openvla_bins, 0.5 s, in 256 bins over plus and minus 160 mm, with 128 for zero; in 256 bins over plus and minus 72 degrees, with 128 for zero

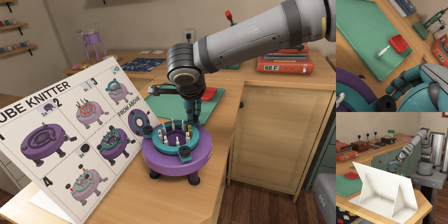R 72 14 548, 10 85 51, 33 -51 79, 36, tips 12 15 104, 18 64 106, 4 63 106. Base. Camera 425, -11 -85 -52

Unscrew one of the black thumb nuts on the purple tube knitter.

127 128 128 129 130 129 108 128 129 128 128 126 128 128 126 128 128 128 128
